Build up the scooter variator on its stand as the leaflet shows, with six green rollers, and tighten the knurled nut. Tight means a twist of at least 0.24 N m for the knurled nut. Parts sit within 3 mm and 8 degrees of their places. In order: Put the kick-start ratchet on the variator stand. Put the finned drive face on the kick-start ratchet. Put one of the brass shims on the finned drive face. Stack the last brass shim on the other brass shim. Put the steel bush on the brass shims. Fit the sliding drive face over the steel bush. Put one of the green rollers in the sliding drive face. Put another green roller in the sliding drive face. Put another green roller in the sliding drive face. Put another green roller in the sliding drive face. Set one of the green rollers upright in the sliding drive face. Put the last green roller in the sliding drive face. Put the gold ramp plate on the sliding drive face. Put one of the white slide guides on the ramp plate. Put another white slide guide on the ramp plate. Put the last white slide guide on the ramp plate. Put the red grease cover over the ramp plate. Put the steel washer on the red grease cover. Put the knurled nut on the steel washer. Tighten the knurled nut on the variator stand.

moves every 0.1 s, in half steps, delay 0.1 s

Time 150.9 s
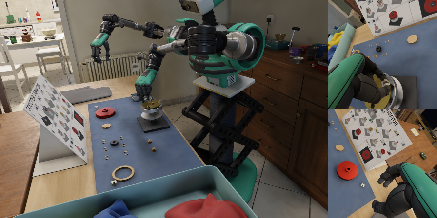C525 R415578582500600500438500421038t515520624i524573625m506574625r490540566l479539560e478557663 L471610516503600499564499577003t516466624i516441625m507455563r490457556l478458551e529541465

Lt500501500i500499500
Lt501501500i500499500
Lt501501500i500498500
Lt501502500i500497500
L502500501t500503500i499496500
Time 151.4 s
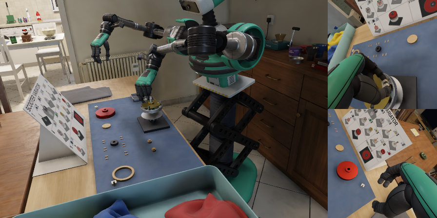C525 R415578582500600500438500421038t515520624i524573625m506574625r490540566l479539560e478557663 L471611516503600499564499577007t516469624i516439626m507455563r490457556l478458551e529542465

Lt500502500
Li500499500
hold
hold
L500496500
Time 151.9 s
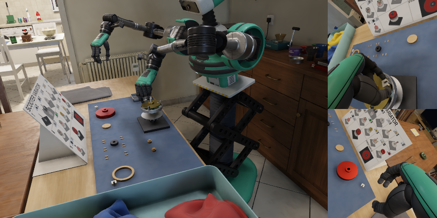C525 R415578582500600500438500421038t515520624i524573625m506574625r490540566l479539560e478557663 L471611517503600499564499577011t516471624i516435626m507455563r490457556l478458551e529542465

L500494500
hold
Lt499500500m500501505r500501502l500501504
Lm500501504r500502506l500501503
Lt499501500i499500500m500501508r500502506l501502505
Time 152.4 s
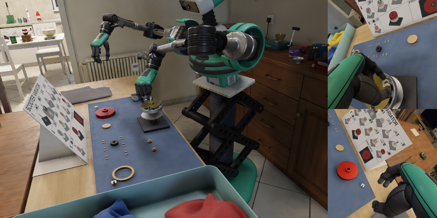C525 R415578582500600500438500421038t515520624i524573625m506574625r490540566l479539560e478557663 L471610517503600499564499577011t516471624i516435626m507456564r490458557l478459551e529541465

L500500500r500500502l500500503
L499504497m499499504r500500502l500500503
L499506497m499500502r500500502l500500502
L498504496m500500502
L496502495m500500502r500500502l501500501
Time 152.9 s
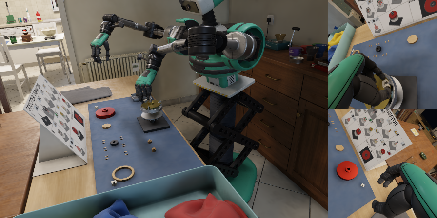C525 R415578582500600500438500421038t515520624i524573625m506574625r490540566l479539560e478557663 L471611516503600499564499577011t515472624i515435626m506456572r490459563l478460557e529542465

L496500495r500500502l501500501
hold
L503500502l500501501
L504500505
hold
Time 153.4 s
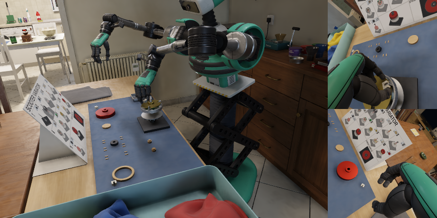C525 R415578582500600500438500421038t515520624i524573625m506574625r490540566l479539560e478557663 L470611515503600499564499577011t515472624i515435626m506457574r490459565l479460559e529542465

hold
hold
hold
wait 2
L498500496
L496500495
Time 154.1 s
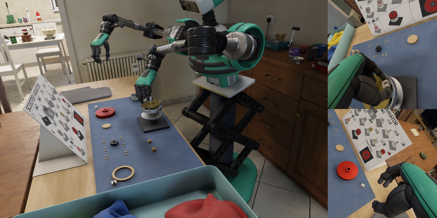C525 R415578582500600500438500421038t515520624i524573625m506574625r490540566l479539560e478557663 L471611516503600499564499577011t515472624i515435626m506456574r490459566l478461559e529542465

hold
hold
L502500501
L505498503
hold
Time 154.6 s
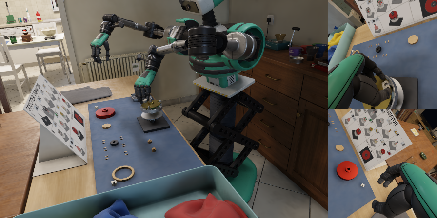C525 R415578582500600500438500421038t515520624i524573625m506574625r490540566l479539560e478557663 L470611515503600499564499577011t515472624i515435626m506456574r490459566l478461559e529542465

hold
hold
L500500500
hold
L498500499
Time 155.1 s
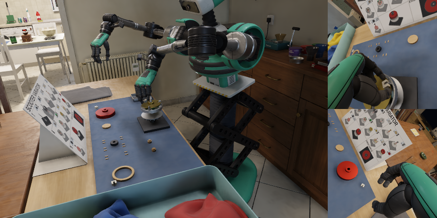C525 R415578582500600500438500421038t515520624i524573625m506574625r490540566l479539560e478557663 L471611516503600499564499577011t515472624i515435626m506456574r490459566l478461559e529542465

L497500498
L496500495
L496500495
L498500499
L502500501
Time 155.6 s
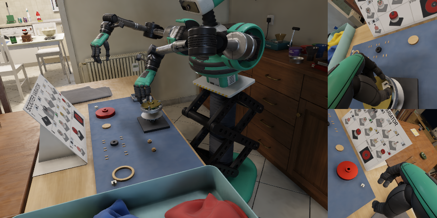C525 R415578582500600500438500421038t515520624i524573625m506574625r490540566l479539560e478557663 L470611515503600499564499577012t515472624i515435626m506456574r490459566l478461559e529542465

L505500503
L507500504
hold
hold
hold
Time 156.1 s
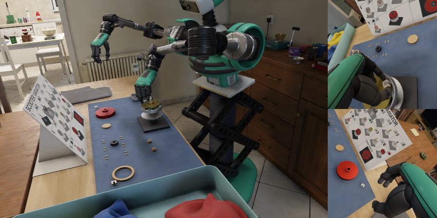C525 R415578582500600500438500421038t515520624i524573625m506574625r490540566l479539560e478557663 L471611516503600499564499577012t515472624i515435626m506456574r490459566l478461559e529542465

Rt500499500i500502500
Rt499492501i498510502m499492497 L500498500
Rt500481501i496521501m499478480
Rt500473499i495526499m499472460
Rt500476498i494521497m500481456
Ri496511497m501493475
Ri497503499m501499490
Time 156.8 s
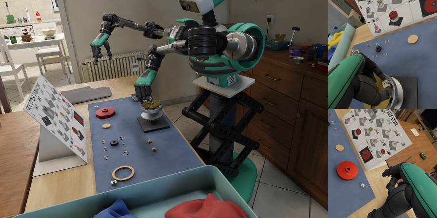C525 R415578582500600500438500421064t515494624i518602625m505544586r490540566l479539560e478557663 L471611516503600499564499577012t515472624i515435626m506456574r490459566l478461559e529542465

Rm501500496
hold
hold
hold
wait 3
R499506497500494500500t500511502i499491502 L500492500
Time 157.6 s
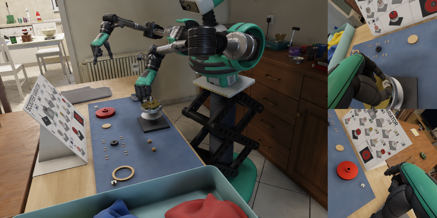C525 R415578582500600500438500421071t515488623i516605624m507543574r490540566l479539560e478557663 L471611516503600499564499577012t515472624i515435626m506456574r490459566l478461559e529542465

R496514495502488501500t500516502i499485502 L501482498
R491528492502478504500t501516501i500485501 L504464491500502500500
R490538486502468504500t500511500i500490500 L511450476500506500500e533472476
R488546485502462504500t500510500i500491500 L525446449500512500500e563470453
R488548482501460506500t500513500i500490500 L537448424502518501500e591482433
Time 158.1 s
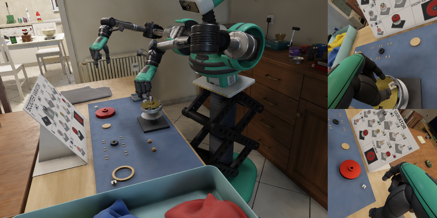C525 R413584580498600502451501413045t515506625i515588626m507543574r490540566l479539560e477557662 L472604513503600499565499576012t515472624i515435626m506456574r490459566l478461559e533539462

R488546482501460506500t500512500i500490500 L545456400502522501500e617496422
R490548483501460506500t500510500i500489500 L552468390500524500500e635510425
R487548484501460506500t500509500i500489500 L554468387500524500500e649516436
R486550485499460504500t500503500i500493500 L554472387502524501500
R486548485498460506500t500503500i500496500 L553470386502524501500
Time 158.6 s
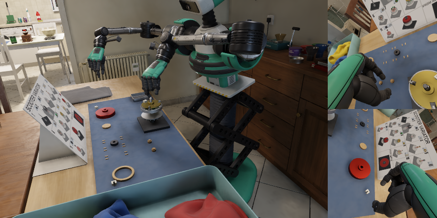C525 R409597575493600502486501401021t515522625i515572626m507543574r490540566l479539560e472554657 L483594488502600499579499562012t515472624i515435626m506456574r490459566l478461559e564539444

R487550487498460506500t500502499i500495499 L556472385500524500500
R488548485498458506500t501508498i501491498m500500498r500501498l500500498 L556472385500524500500
R486548485498458506500t500502500i500500499m499500500r500501500l501500500 L554472384500524500500
R486548485498460506500r500500501l500500501 L554472384500524500500
R486550485498460506500i499504501l500500501 L553472386500524500500
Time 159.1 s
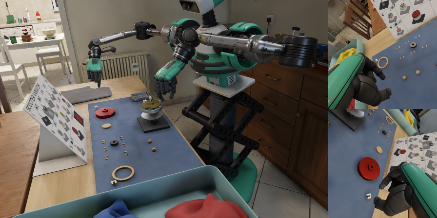C525 R406610571488599497524500403009t516529624i516563624m506543573r490540565l479539559e465554649 L498586458501600500590500543012t515472624i515435626m506456574r490459566l478461559e600551441

R486548485498460506500t500499500 L551472389502524501500
R486548485497460505500e471508449 L548474397500522500500
R486548485497460505500 L536480421499518502500
R486548485497460505500 L524486451499512502500
R489546488497464505500 L511494476
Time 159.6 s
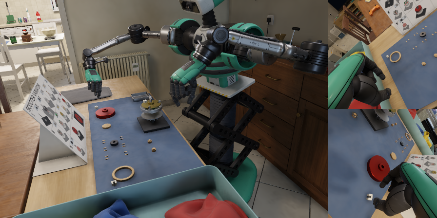C525 R401622567486599490557500418014t515527624i515567626m506543574r490540566l479539560e457557636 L510579431500600501597500524012t515472624i515435626m506456574r490459566l478461559e614557445

R491542492498472503500
R493530496499482502500
R497518498499492502500
hold
R500502500500500500500
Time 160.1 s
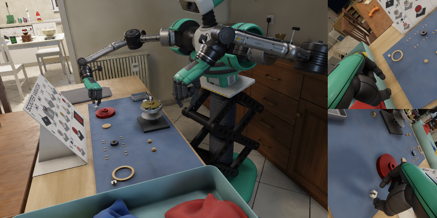C525 R399632565486598485574500433014t515527624i515567626m506543574r490540566l479539560e453562626 L512579427500600500598500521012t515472624i515435626m506456574r490459566l478461559e614557446

hold
hold
R500500500
R500504500
R500508500500498500500
R500510500
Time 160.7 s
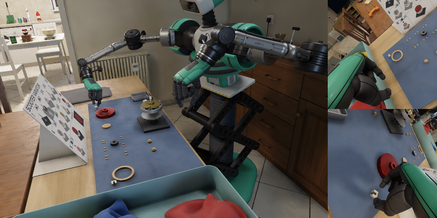C525 R399633564486598485574500433014t515527624i515567626m506543574r490540566l479539560e453563625 L512579428500600500598500521012t515472624i515435626m506456574r490459566l478461559e614557446

R500512500
R500512500
R500510500
R500510500
R500510500
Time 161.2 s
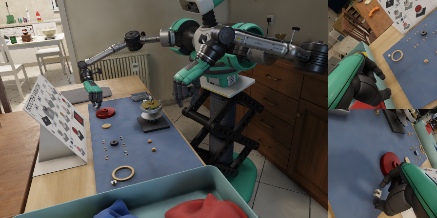C525 R399636564487598485575500433014t515527624i515567626m506543574r490540566l479539560e453564624 L512579428500600500598500521012t515472624i515435626m506456574r490459566l478461559e614557446

R500510500
R500500500
Ri500501500
hold
hold
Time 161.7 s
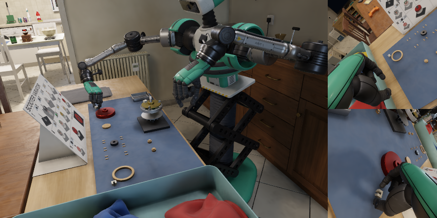C525 R399637564487598485575500433014t515526624i515567625m506543574r490540566l479539560e453565624 L512579428500600500598500521012t515472624i515435626m506456574r490459566l478461559e614557446

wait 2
R500498500t500501500i500499500
Rt500504500i500495500
Rt500504500
R499498502t500504500i500495500
Rt500504500i501495500
R500498500i501495500
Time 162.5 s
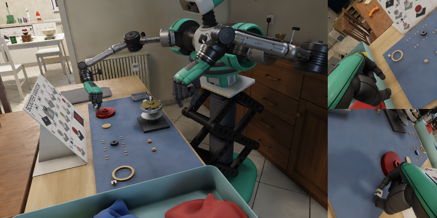C525 R399636564487598485575500433008t515530624i515563626m506543574r490540566l479539560e453565624 L512579428500600500598500522012t515472624i515435626m506456574r490459566l478461559e614557446

Rt499504500i500495500
R500496500t500503499i500496499r500500499
R500490500t501507498i501492497m501500498r500500497l500500498
R503482499t502511496i502489495m501500497l501500497
R513470492500502500500m500500497r500500497
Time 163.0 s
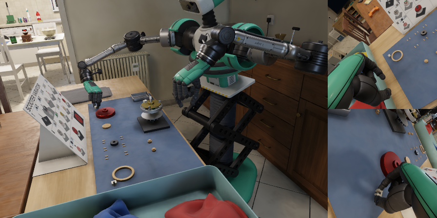C525 R399636564487598485575500433005t515532624i516559626m506543574r490540565l479539559e453564624 L512579428500600500598500522012t515472624i515435626m506456574r490459566l478461559e614557446

R530458481501506498500t501512497i502489497m500500497r500500497l501501497
R557452466504512498500m500500497r500500497
R580452453505516496500m500500497r500500497l500500498e518468548
R596454444503520495500m500500497r500500497l500500498e517472543
R604456440504522493500e517476536
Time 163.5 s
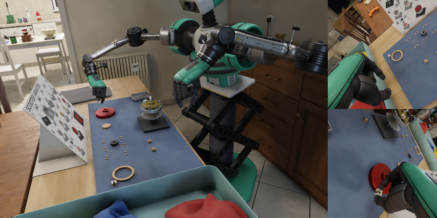C525 R410625558487598488569501428003t515533624i517559626m506544568r490540560l479540555e456558633 L512579428500600500598500521012t515472624i515435626m506456574r490459566l478461559e614557446

R605456438504522493500i501488496m500500497r500501498l500501498e512478522
R606456436503520492500e508476513
R607458437503520492500m500500497r500501498l500501498e503474499
R605456438503522492500e500472493
R605458438503522492500e497468483
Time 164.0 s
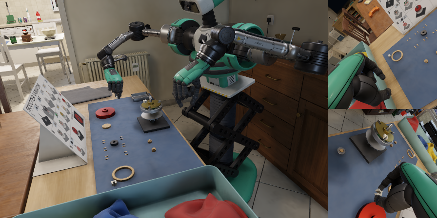C525 R437614541490599494554501416004t515533624i516559626m507544565r490541557l478541552e458552638 L512579428500600500598500522012t515472624i515435626m506456574r490459566l478461559e614557446

R605456438503522492500i502489496m500501499r499502499l500501499e492466476
R605456438503522492500e493460464
R604460440501522491500e494454455
R601464440500522493500e498442446
R597476445501520491500
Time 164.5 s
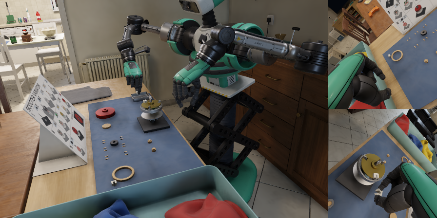C525 R465603525496600499536500407004t515533624i516559626m507545563r490543556l478542551e457541629 L512579428500600500598500522012t515472624i515435626m506456574r490459566l478461559e614557446

R578498456502516494500
R552520470501512496500
R524530485
R508526496
R502514501
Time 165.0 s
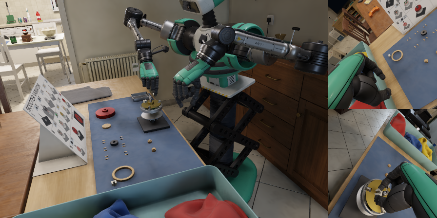C525 R483604515500600500524500403004t515533624i516559626m507545563r490543556l478542551e457532616 L512579427500600500598500521012t515472624i515435626m506456574r490459566l478461559e614557446

hold
hold
R508504496498498499500
R514508490499496497500
R514512490499494497500
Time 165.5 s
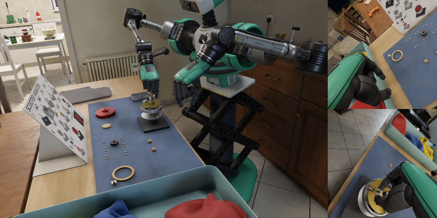C525 R483606514500600500525500403004t515533624i516559626m507545563r490543556l478542551e456533615 L512579428500600500598500521012t515472624i515435626m506456574r490459566l478461559e614557446

R510514492
R507514497500498500500e501496488
R504510501
R504506501
R504504501
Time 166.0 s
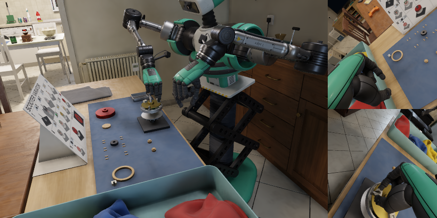C525 R486610513501600500527499404004t515533624i516559626m507545563r490543556l478542551e456534612 L512579428500600500598500522012t515472624i515435626m506456574r490459566l478461559e614557446

R502506501
R502506501
R500504500
R500504500
hold
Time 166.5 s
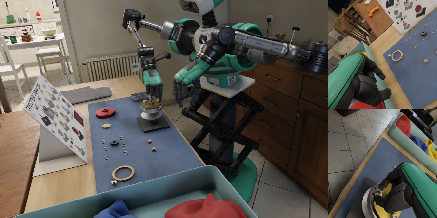C525 R486611513501600500527499404004t515533624i516559626m507545563r490543556l478542551e455534611 L512579428500600500598500522012t515472624i515435626m506456574r490459566l478461559e614557446

hold
hold
Rt501506498i501494498
Rt501500500i500499500
Rt500499500i500501500
Rt500499500i500502500
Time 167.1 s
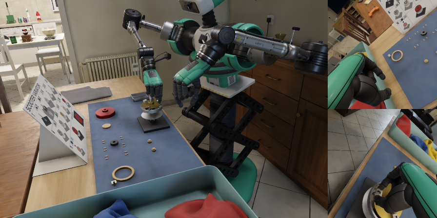C525 R486611513501600500527499404005t515532624i516559626m507545563r490543556l478542551e455534611 L512579428500600500598500522012t515472624i515435626m506456574r490459566l478461559e614557446

Rt500498500i500502500
Rt500497500i500503500
Rt500496500i499504500
hold
Rt500499500
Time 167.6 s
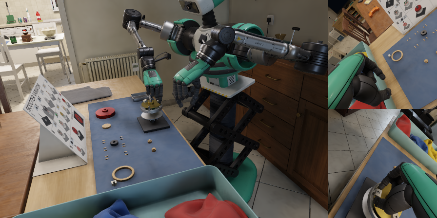C525 R486611513501600500527499404011t515528625i516563626m507545563r490543556l478542551e455534611 L512579428500600500598500521012t515472624i515435626m506456574r490459566l478461559e614557446

hold
R500496500
R500494500
R502494501
Rt500501500m500499505r500500503l501498504
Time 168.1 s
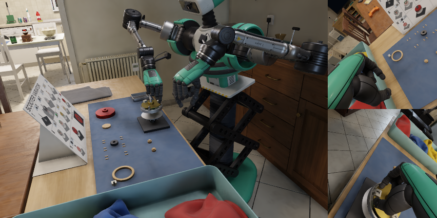C525 R486611513501600500527499404013t515527625i515565626m507545563r490543556l478542551e455534611 L512579428500600500598500522012t515472624i515435626m506456574r490459566l478461559e614557446

Rm500499504r500499504l500499503
Rm500499508r500498507l501498506
Rr500499504l500499503
R500494500m500501504r500501503l500500503 L494506498
R500486500m500500502r500500502l500500502 L482516495
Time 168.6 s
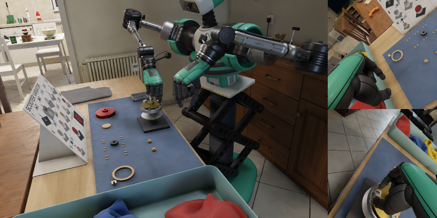C525 R486611513501600500527499404011t515528625i515565626m507543571r490541562l478540556e455534611 L512579428500600500598500522012t515472624i515435626m506456574r490459566l478461559e614557446

R495476504500502500500m499500502r500500502 L460532488
R484464513500506500500 L437552482500498500500
R464456529500514500500m500500502r500499501l501500501 L419566477
R439456551500524500500r500499501e518498580 L411574474
R423460568500532500500e526506597 L409576475499498502500
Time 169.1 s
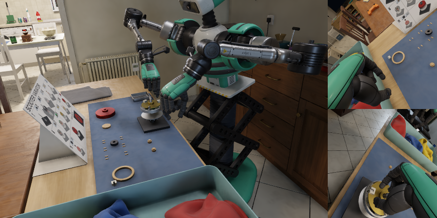C525 R483603516501600499522499403011t515528625i515565626m506543573r490541565l478539558e457533618 L499589424500600501598500522012t515472624i515435626m506456574r490459566l478461559e605555442

R411462578502538501500r500500501e532516603 L409576475497496501500
R406462582502540501500e532540599 L410576473
R406462582502540501500e533550590 L408578472499496502500
R404464582502540501500 L408578472
R405462580503540502500 L408576472
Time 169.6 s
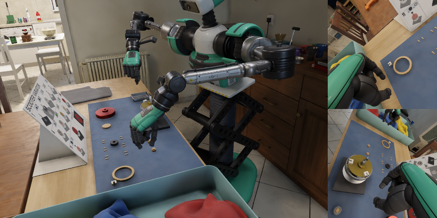C525 R460593536501600498489498401011t515528625i515565626m507543574r490540566l479540559e465540644 L475609417501600501597499524012t515472624i515435626m506456574r490459566l478461559e581556438

R406462582504540501500 L410576473496498502500e392530521
R404462582503542499500 L413572472496496502500e389534532
R405462580502540501500 L426558477
R410464577503538502500 L448542484
R426468566503532502500 L471522490
